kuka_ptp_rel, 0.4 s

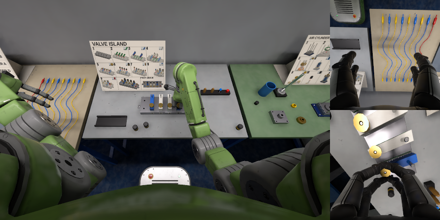R joints -16 3 32 83 107 163 144, 486 -78 84, 0 0 -100, 93 -36 0, 0, tips 19 -5 146, 18 2 145, -18 8 148, -18 0 144. L joints 50 14 83 18 67 -155 -73, 402 576 252, 0 0 -100, 0 100 0, 126, tips 18 74 147, 18 -74 147, -18 -74 147, -18 74 147. Torso joints 774. Base. Head 0 62. Camera 98 3 752, 47 0 -88, 0 -100 0

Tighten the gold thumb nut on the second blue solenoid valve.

R: PTP_REL {A1 -0.05, A2 -0.32, A3 1.25, A4 -0.72, A5 -0.78, A6 0.82, A7 -0.73}
R: GRIP(30.1)
R: SET_thumb({thumb_x -0.2, thumb_y -47.2, thumb_z 19.1})
R: SET_index({index_x 0.0, index_y 59.8, index_z 31.2})
R: SET_middle({middle_x 0.0, middle_y 58.9, middle_z 31.5})
R: SET_ring({ring_x 0.0, ring_y -58.9, ring_z 29.3})
